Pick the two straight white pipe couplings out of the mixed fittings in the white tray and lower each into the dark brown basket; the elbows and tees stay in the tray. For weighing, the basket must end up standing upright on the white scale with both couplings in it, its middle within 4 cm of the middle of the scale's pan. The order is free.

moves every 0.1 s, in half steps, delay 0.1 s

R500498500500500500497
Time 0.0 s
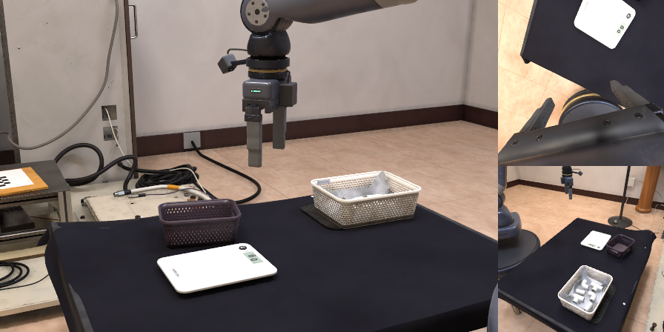C516 R507563492501600499536500593110e578479456

R500504513501504502500
R499514531504508502490
R496524554506514505500
R493530573508522507493
R494536588510524507500
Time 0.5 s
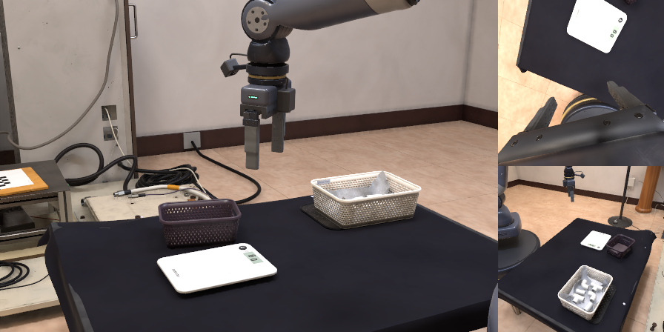C516 R506569506497600505548497588093e576481461

R493540593512526509493
R492540594510526510500
R490540596510526510493
R490540596511526511500
R491540597511528511493
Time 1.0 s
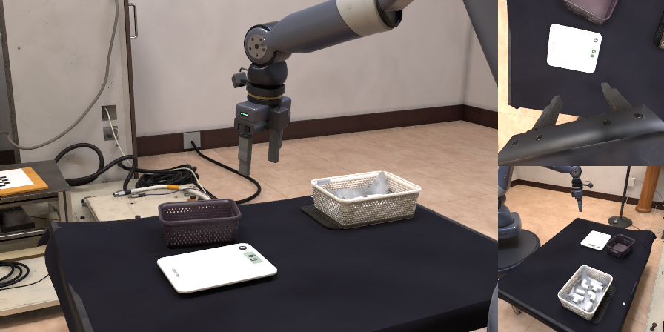C516 R503580529492599514567495574079e570489473

R492540594510528513500
R490540596510526513493
R492538594510526513500
R491540597509526516493
R490540596509526516500
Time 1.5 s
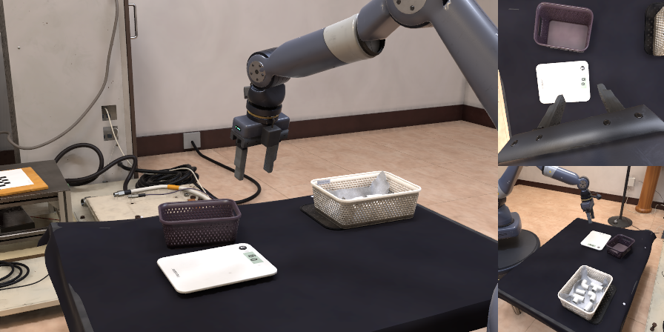C516 R500592558485595526585499553057e565502487

R492538594509526516493
R492538594508526517500
R490538596508524517493
R491542593508524517500
R490544589508524517497
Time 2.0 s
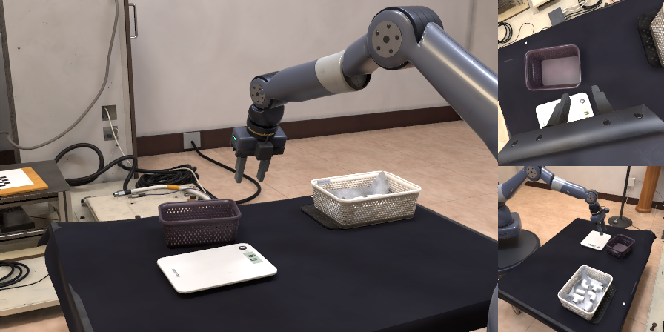C516 R498604584479591536594510531040e562520501

R488550573508522517500
R487558555507520515500
R487554535504514512500
R489542516502508509500
R492522503502504506500
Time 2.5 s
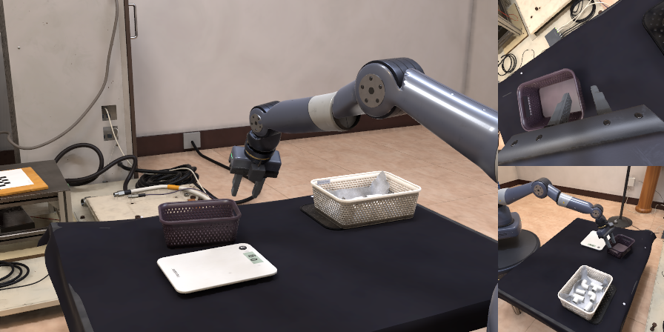C516 R495617595475587542596518519040e560539508

R497508500
hold
hold
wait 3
R499496498
hold
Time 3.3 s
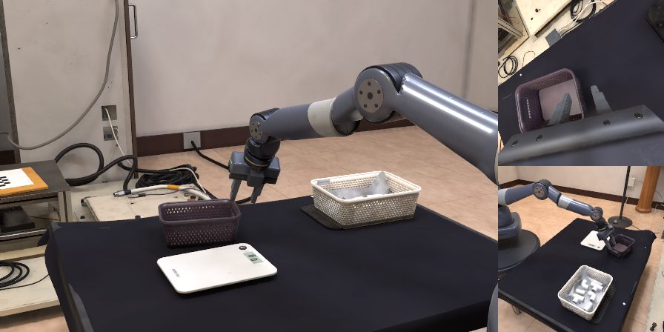C516 R494618595474587543596519519040e559539508

hold
R500500500
R492512496
R485526494
R484536492
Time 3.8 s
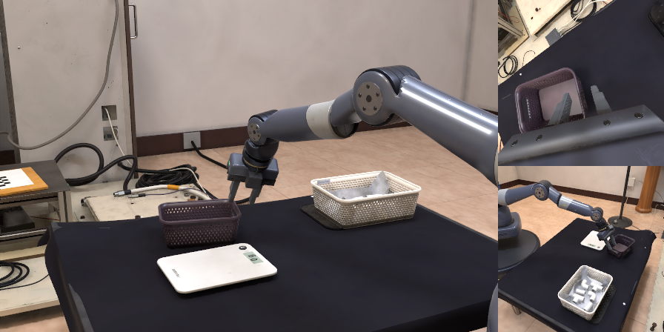C516 R492622594474587543596519518040e558543508

R488538494
R492536496
R494528499
R497514500
R500504500
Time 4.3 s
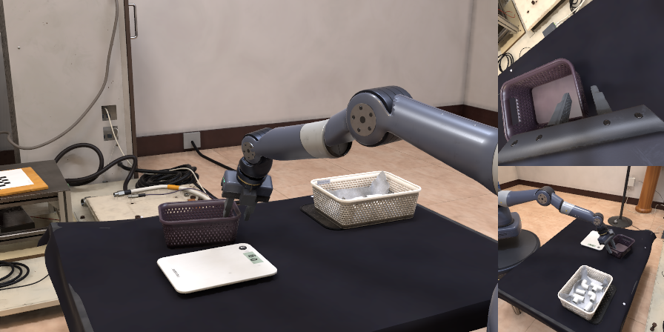C516 R490630594474587543596519518040e557550508

hold
R502498499500500500460
hold
hold
hold
hold
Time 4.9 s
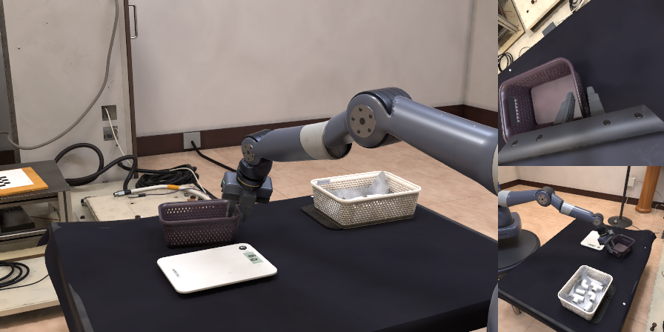C516 R490630594474587543596519518017e557550508

hold
hold
hold
R500496500
R500484500
R503468500
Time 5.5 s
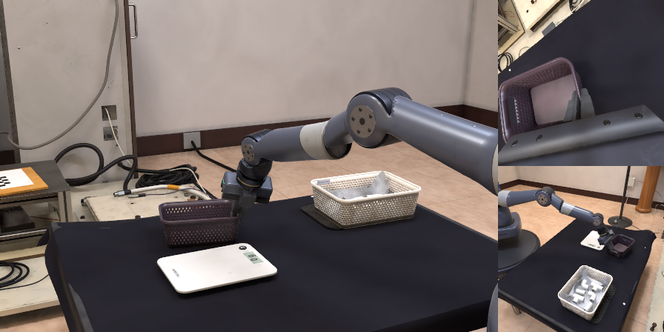C516 R490629594475587543596519518004e557550508

R503456500
R503454500
R503460500
R503470500
R500482500
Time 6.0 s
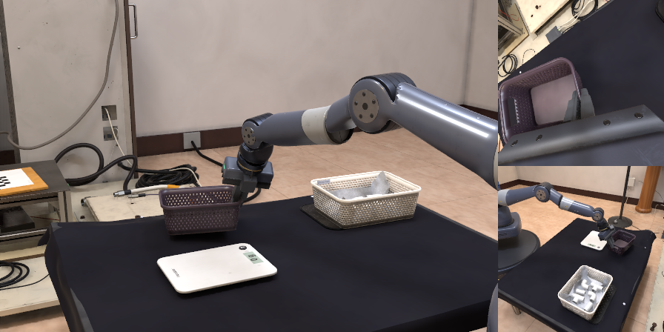C516 R491619594475587543596519519004e558542507

hold
hold
hold
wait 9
R503496478
R508496451500498503500
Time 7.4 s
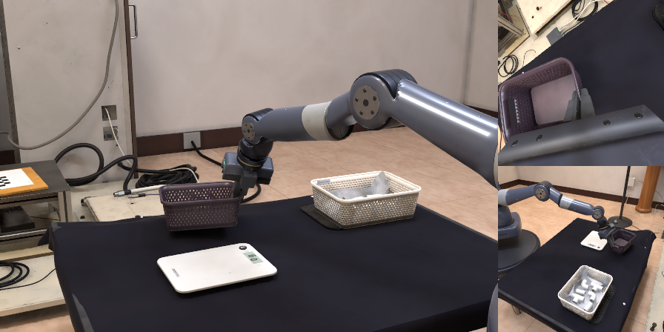C516 R491618593475587543597519518004e558540506

R511492426500496503500
R515494408498494501500
R517492394498492501500
R519494390500494500500
R518496393499494498500
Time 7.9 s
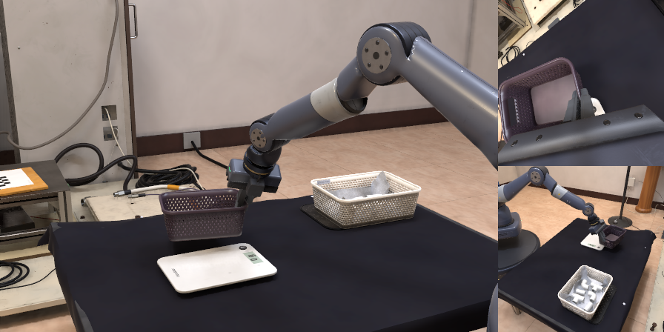C516 R495617571472586542595520522004e559516495

R516500397497494500500
R514516416498496501500
R511532439
R506538468500498500500
R501532489499498498528
